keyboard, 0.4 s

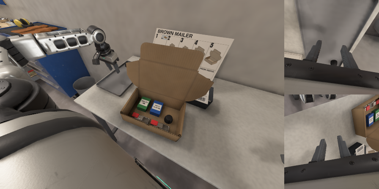R 352 270 23, -41 87 27, -73 -49 47, 30. L -174 335 511, 12 97 20, -86 0 52, 51. Base. Head 36 48. Camera 1281, 0 74 67, 100 0 0

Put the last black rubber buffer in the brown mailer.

L> d20 f8 w77 i2 q10 l1
